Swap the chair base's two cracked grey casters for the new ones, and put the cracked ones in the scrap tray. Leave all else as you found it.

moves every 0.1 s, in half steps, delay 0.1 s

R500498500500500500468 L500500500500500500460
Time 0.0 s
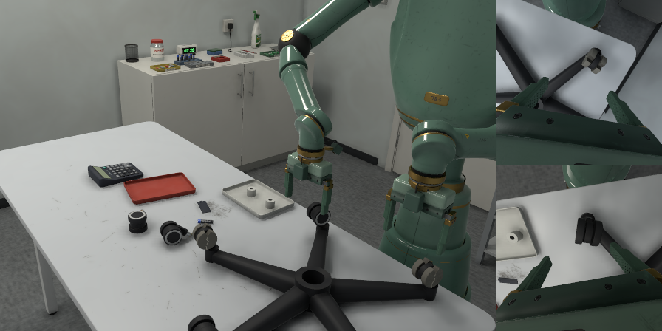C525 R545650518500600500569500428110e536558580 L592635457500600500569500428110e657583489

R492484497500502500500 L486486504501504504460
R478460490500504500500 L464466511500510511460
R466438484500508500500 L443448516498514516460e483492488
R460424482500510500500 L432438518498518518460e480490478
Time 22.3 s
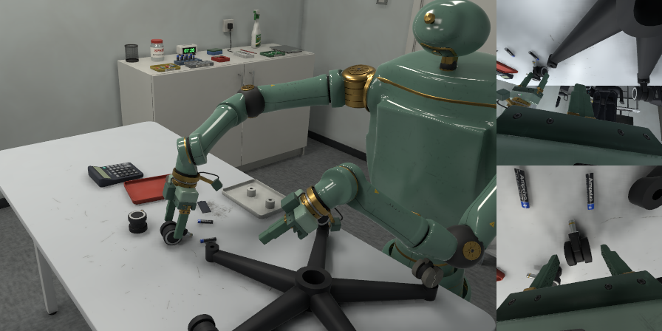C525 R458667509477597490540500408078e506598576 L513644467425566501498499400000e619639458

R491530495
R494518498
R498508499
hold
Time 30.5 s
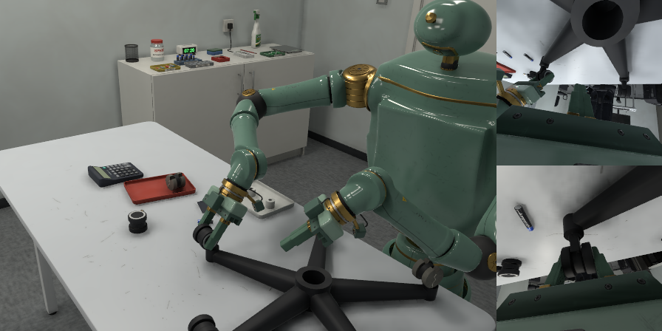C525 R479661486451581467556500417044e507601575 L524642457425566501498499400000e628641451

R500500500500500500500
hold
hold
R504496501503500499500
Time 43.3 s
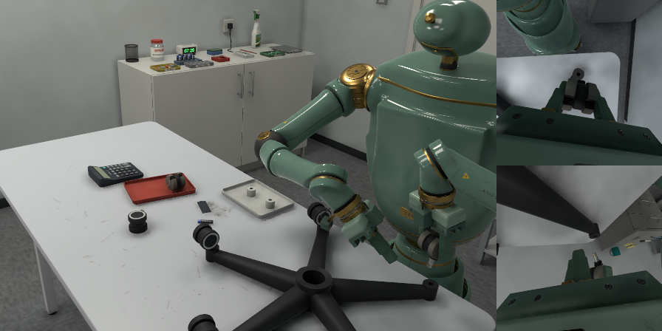C525 R585650459567567467544501590000e521621543 L606643459519598507538500407044e652602411

B504494493
B506490488
B508487483
B510484478
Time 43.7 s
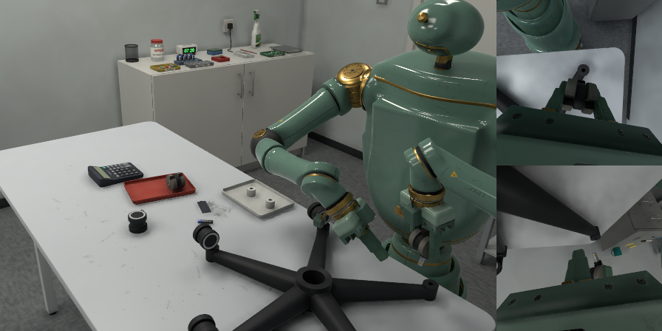C525 R580650462566567465546500589000e518621546 L600643460520598507535500406044e647602411

B512480474
B514476470
B516473466
B518471462
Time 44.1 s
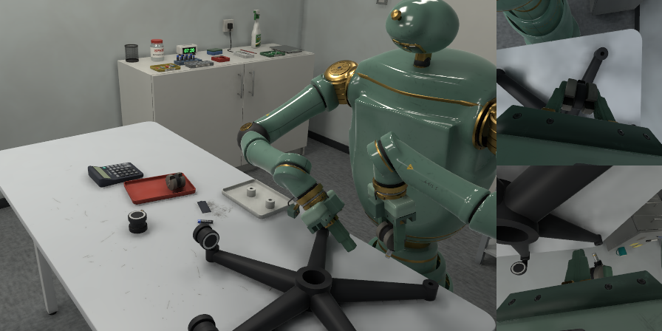C525 R562650470563567460554500584000e509621559 L583643467520598505527500404044e627602414

B519468459
B520465456
B521464454
B521463453
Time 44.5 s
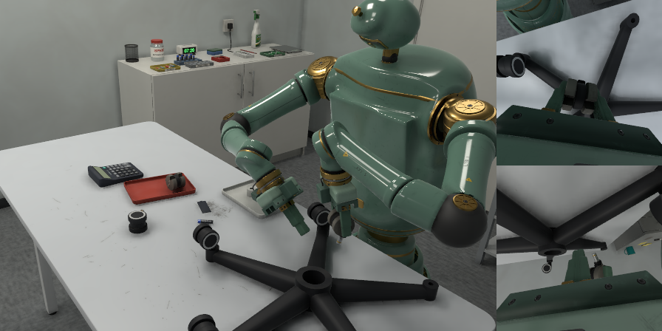C525 R537650486557567452564500577000e496621580 L557643481521598503515500401044e595602422

B522461451
L501498503 B523460450
B523460450
B523461450
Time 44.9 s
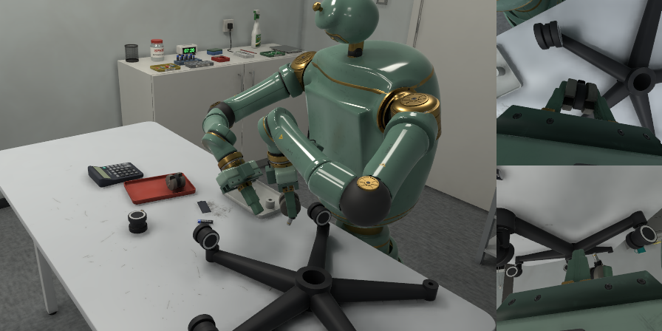C525 R510650509549567444575500566000e484621608 L529643501521598499499500400044e558602437

B522461450
B522461450
B522462452
B521464455
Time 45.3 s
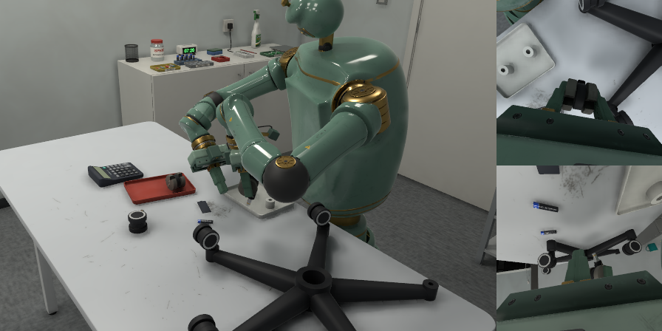C525 R487650536540567437584500554000e477621637 L505643525521598496484499401044e524602457

B520466457
B518468460
B517471463
B516474466
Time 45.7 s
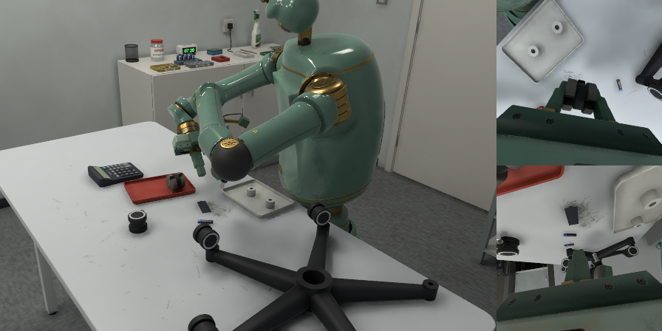C525 R471650561532567433590500543000e474621664 L487643548520598494472499404044e496602479

B514477470
B512480475
B510484480
B507488484
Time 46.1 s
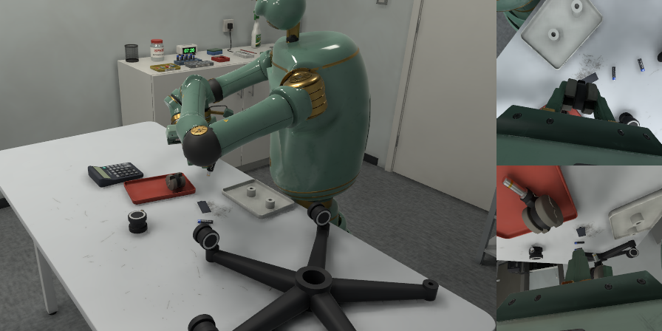C525 R462650579526567430594500535000e474621683 L477643564519598492464499407044e479602496

B505491488
B503495493
hold
hold
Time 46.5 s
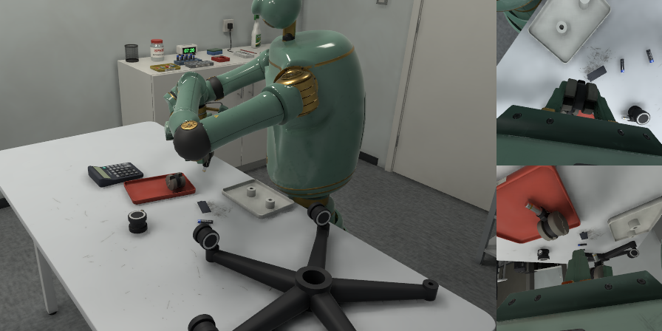C525 R460650585524567429595500532000e474621690 L474643570519598491461499408044e473602504

hold
hold
R502490530 L472500501501496503500
R505478559 L443502499500492506500
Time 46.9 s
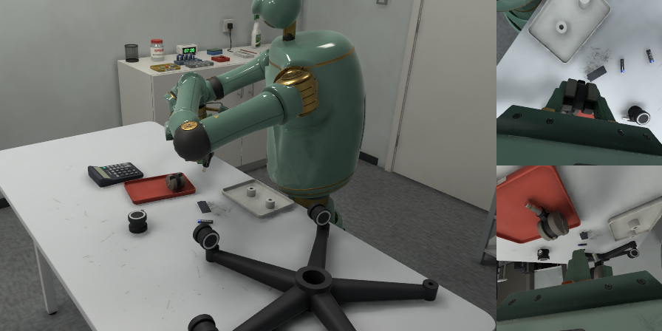C525 R460650586524567430595500532000e474621690 L474643570519598492461500408044e473602504

R504472580 L422506498499490508500
R503472586 L412508496501488509500e499516510
R504474580 L406508496503486510500e497522516
R502476571 L403508499502486511500e492518523
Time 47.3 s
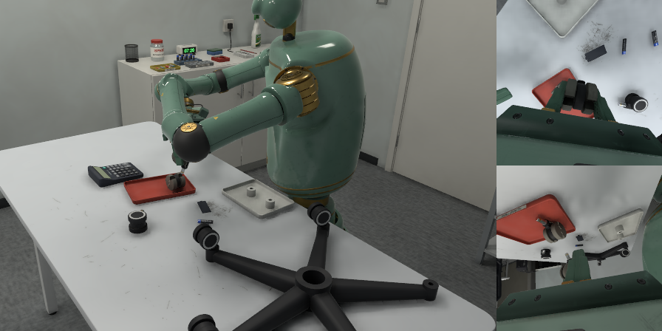C525 R460644603523567429595501532000e479617704 L456645569515599494469499405044e472603505

R502480560 L401510505502486511500e489518532
R502484549 L400510507502486511500e486520540
R501490528 L401514510502486511500e486522546
R501496509 L402514514502486511500e485522554
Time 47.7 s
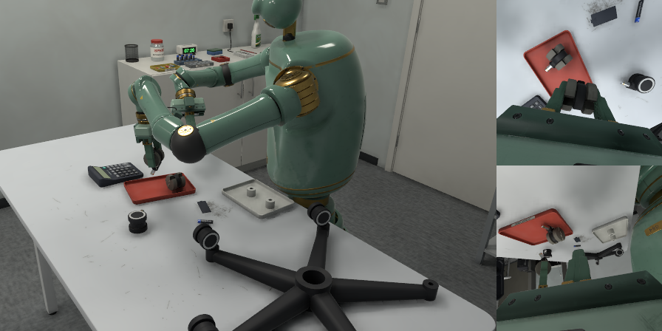C525 R461641615523567429595501532000e484613714 L434647570509600496480498402044e470607512

L407516518502488511500
L418518522502488511500
L449526531502488511500
L479532535503492510500
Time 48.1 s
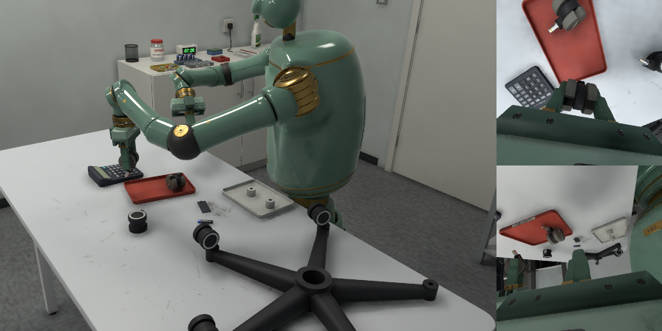C525 R461640615524567430595500532000e485612715 L415652574503600499489499401044e466611525

L502536524502496507500
L514534509
L513522500
hold
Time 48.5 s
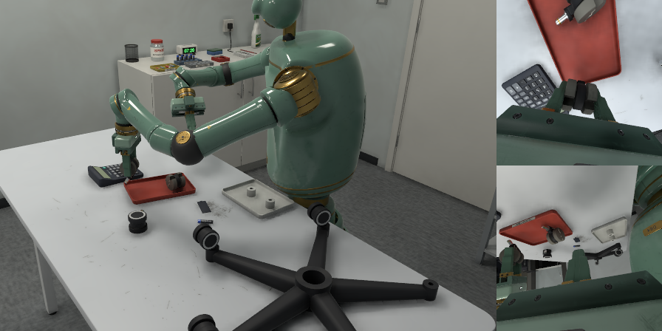C525 R461640615524567430595500532000e485612715 L416660578499600500492499400044e467616529

hold
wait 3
L499496502
hold
hold
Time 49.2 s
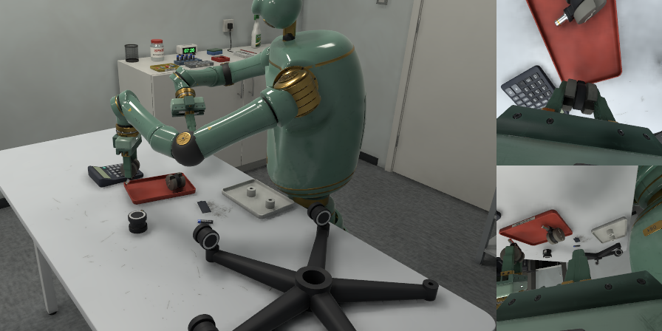C525 R461640615524567430595500532000e485612715 L416660578499600500492500400044e468617529

hold
L510512495
L515524493
L515524495
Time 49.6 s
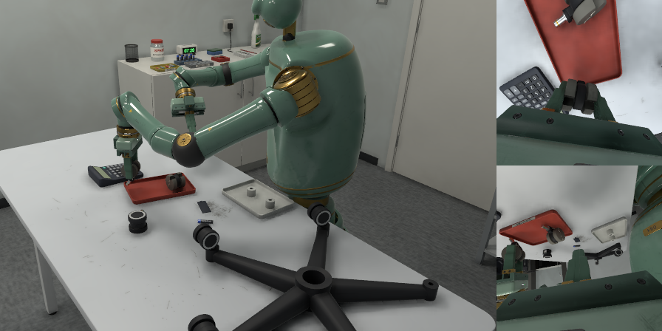C525 R461640615524567430595500532000e485612715 L417662578499600499492499400044e468617528

L513518498
L518510498e509516493
L526504499
L530504498501498498500
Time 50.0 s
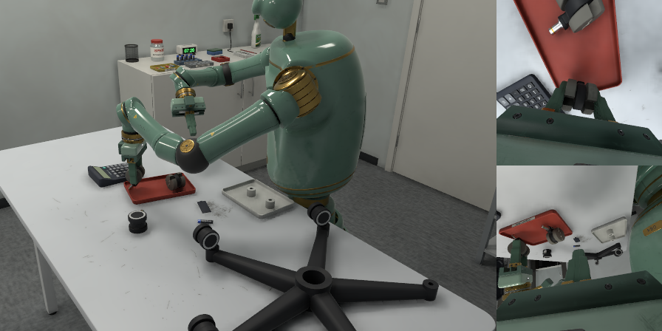C525 R461640615524567430595500532000e485612715 L420665577499600499492499400044e470621526

L535502497
L537508496
L537514496
L535518497
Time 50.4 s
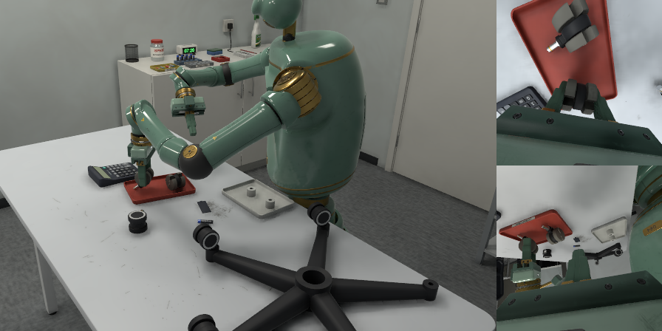C525 R461640615524567430595501532000e485612715 L428667577499600500493500400044e473623522

L530522498
L524522498
L517520500500500500514
L510512501500500500510
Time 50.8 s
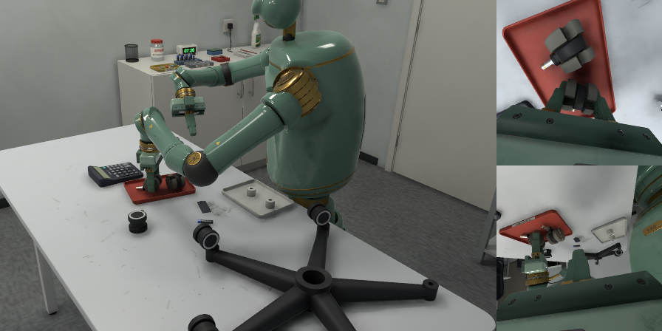C525 R461640615524567430595500532000e485612715 L434672576500600500493500400050e476626519

hold
hold
L501498498
hold
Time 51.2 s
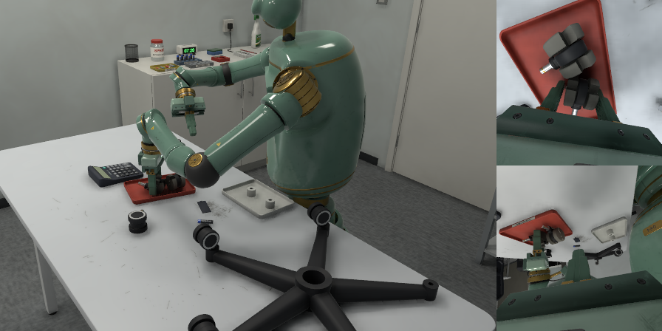C525 R461640615524567430595500532000e485612715 L434673576500600500493500400054e477627518

hold
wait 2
L500468500
L500436500e482468491
L501432492506488500500e488466481
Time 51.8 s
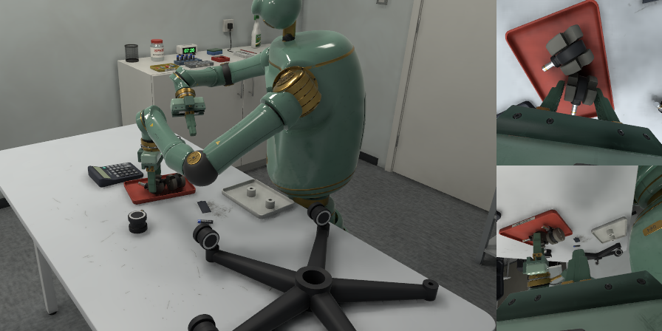C525 R461640615524567430595500532000e485612715 L434668576500600500493500400054e476625518

L500444481511476500500e499472466
L501460468513470498500
L501474462516468497500
L500484458518466498500
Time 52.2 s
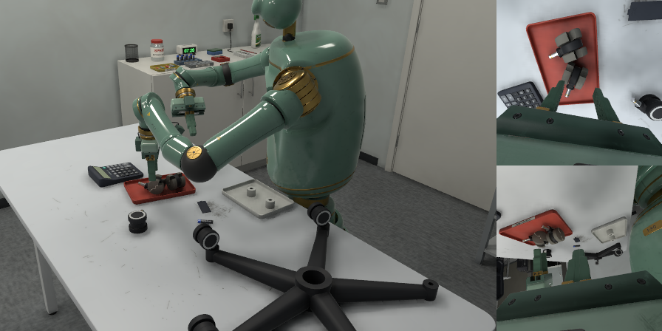C525 R461640615524567429595500532000e485612715 L434657571499600508511508401054e476619511

L500490453516466497524
L500494453517466495500
L501494454517466493500
L501496454515466493500
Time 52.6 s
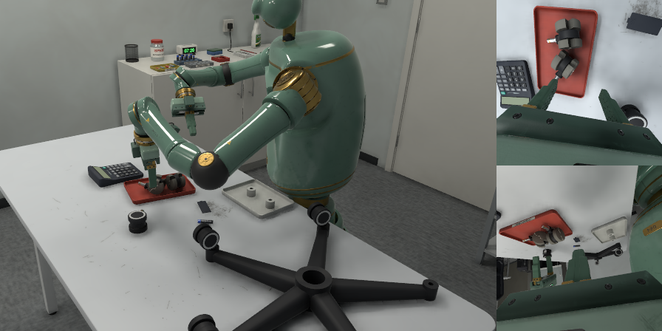C525 R461640615524567429595500532000e485612715 L434655561498598521537520409078e483619500

L500496453516466491500e538502465
L500496453518468491500
L500498451516468491500
L500498453517468489500
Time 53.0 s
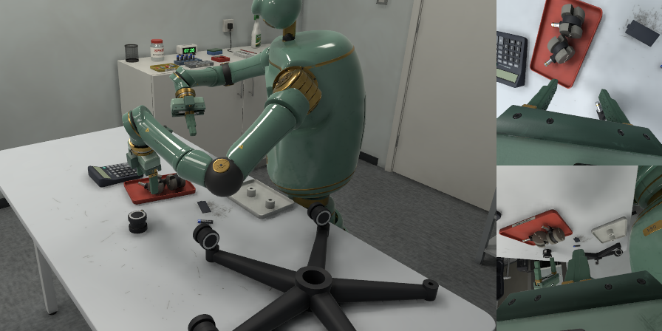C525 R461640615524567430595501532000e485612715 L434655551498595532560527425078e491618492

L500498453517468489500
L500498453517468487500
L500496453517468487500
L500498453518470485500
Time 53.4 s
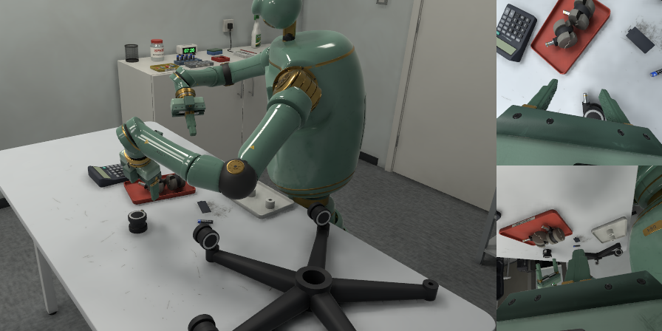C525 R461640615524567429595501532000e485612715 L433654540497590544579529446078e499616485

L500498451516470484500
L500498451517470483500
L502500452517472483500
L500498453517472483500
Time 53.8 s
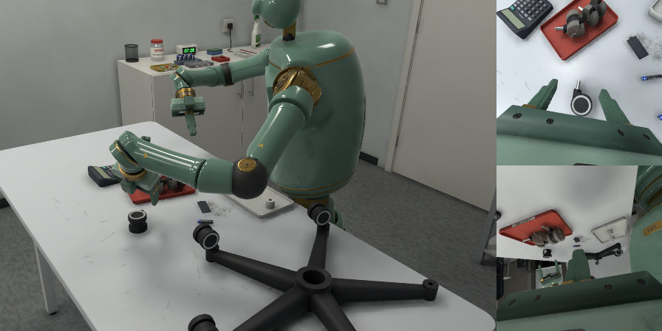C525 R461640615524567430595501532000e485612715 L433654530496584555592524469078e505613480

L500500453517472481500
L500502453517474481500
L500504453517474481500
L501510454518474479500
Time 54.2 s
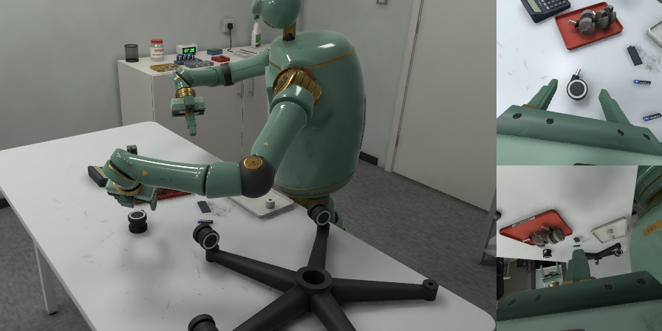C525 R461640615524567430595501532000e485612715 L433654519496576565599513492078e508611478

L501516460516476478500
L499524478510486484500
L498530499504494495500
L500520506e499518508
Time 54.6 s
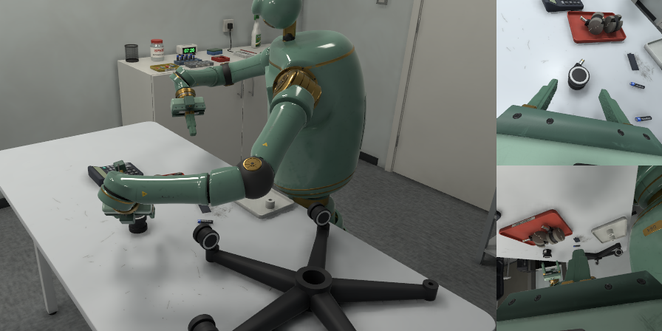C525 R461640615524567430595500532000e485612715 L433659513495570572600500506078e508612478

L501506503500500500500
hold
hold
L499518521
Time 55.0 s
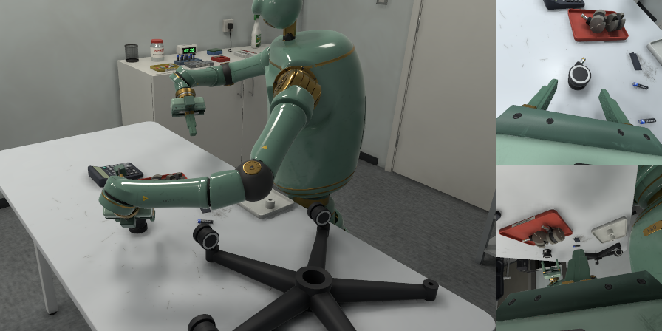C525 R461640615524567430595500532000e485612715 L433661513495569572600500507078e508614480

L497536539
L495540545
L495536538497498501500
L498528531
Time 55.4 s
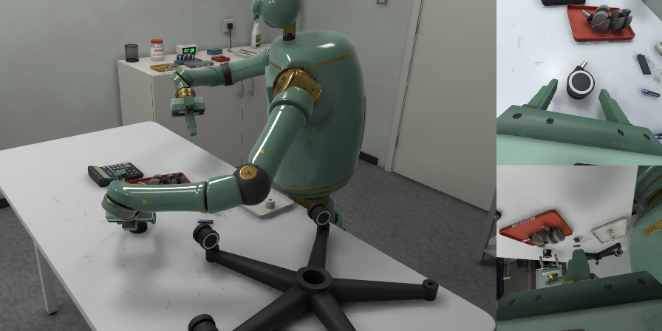C525 R461640615524567430595500532000e485612715 L432668521495570572600500507078e507618482

L500520523
L500512513
L500506506
hold
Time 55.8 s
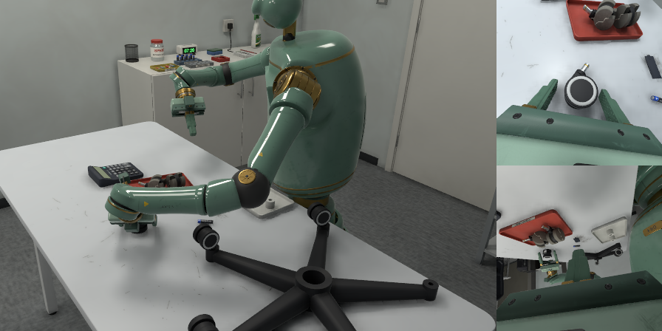C525 R461640615524567430595500532000e485612715 L431672525494570571600500508078e506621484

hold
L502498501500500500460
L502498501500500500460
L500500500500500500460
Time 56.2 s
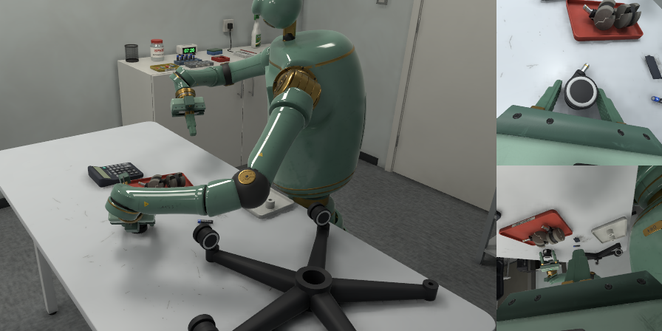C525 R461640615524567430595500532000e485612715 L431672525494570571600500508050e506621484

L500500500500500500490
L500498500500500500490
L502494501500500500490
L502488501
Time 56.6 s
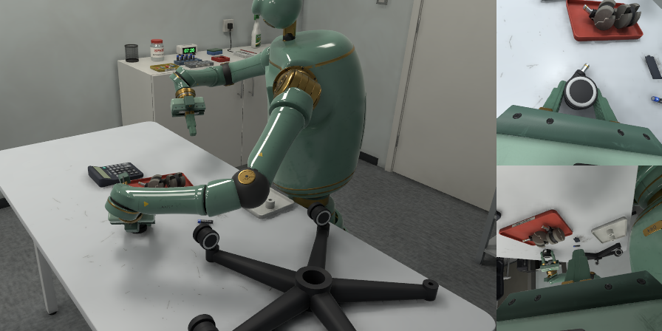C525 R461640615524567430595500532000e485612715 L431672525495570571600500508049e506621484

L502478501
L500468500
L500454500
L502448501
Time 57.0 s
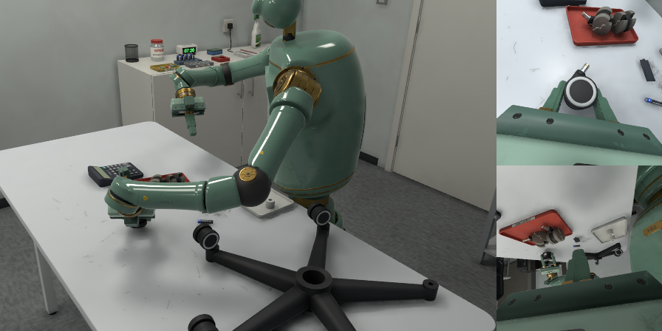C525 R461640615524567430595500532000e485612715 L431667525494570571600500508049e507619483

L503466499
hold
L500498500
hold
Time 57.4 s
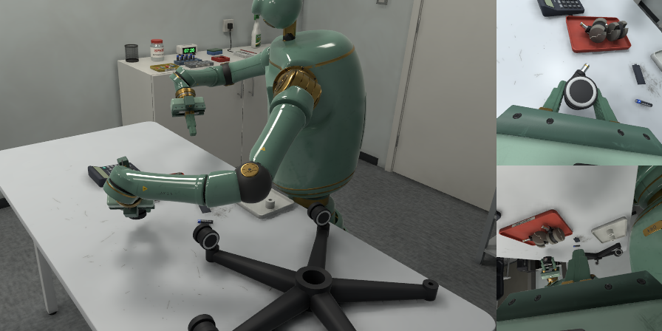C525 R461640615524567430595500532000e485612715 L432661525495570571600500508049e507616481

hold
Le502516507
Le502528513
Le503530516
Le502530518
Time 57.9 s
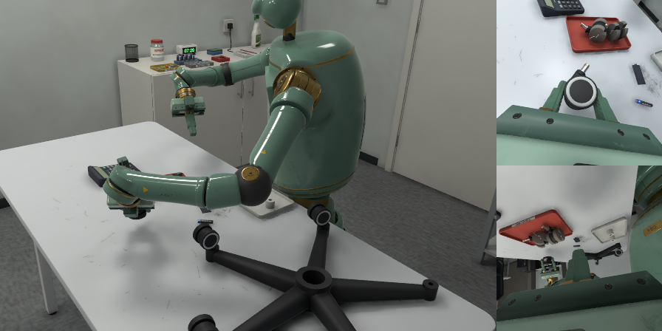C525 R461640615524567430595500532000e485612715 L431661525495570571600500508049e507619482

L509482499499500502500e509522510
L519458494495500507500e524498487
L540442484490500511500e549470462
L562440473486500514500e576450448
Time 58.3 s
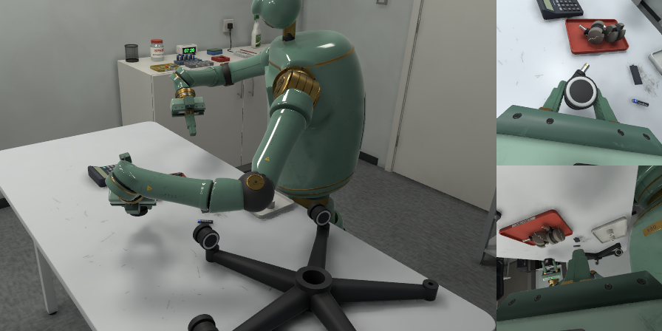C525 R461640615524567430595500532000e485612715 L433657525492571570600503508049e510623483

L572452470486500516500
L571472474487502512500
L565486478490502511500
L571490480489504513500
